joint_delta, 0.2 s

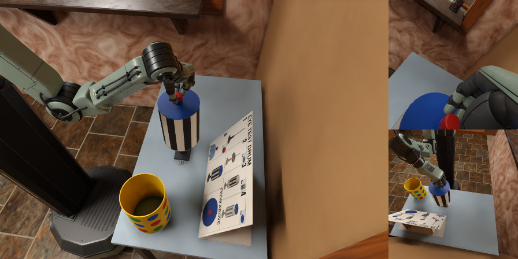R joints -10 21 105 39 -111 -58, 540 207 1131, 0 0 -100, 5 100 0, 26, tips 20 31 149, 31 75 150, 8 76 150, -13 49 79. Torso joints 842. Camera 760 -339 1715, -17 57 -80, 96 27 -1

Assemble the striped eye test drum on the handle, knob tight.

R501500500500500500497t500499500i500494500m500498500r500500499
